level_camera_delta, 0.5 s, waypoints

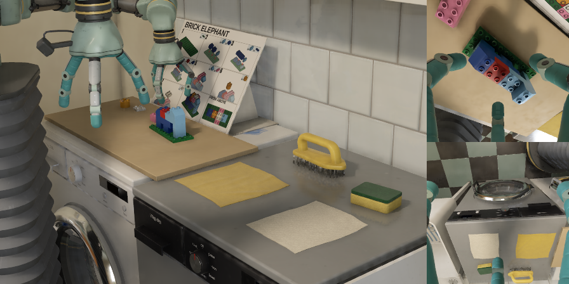R -203 346 1178, 0 100 0, -4 0 100, 142, tips 0 -82 147, 71 41 147, -71 41 147. L -141 538 1931, 3 100 1, 99 -3 16, 84, tips 0 50 147, 43 -25 147, -43 -25 147. Base. Camera 664, -1 34 94, 100 3 0

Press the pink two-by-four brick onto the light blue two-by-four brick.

R500500500 L486507540499420501499t500499499i500500500m499500500 B500500500
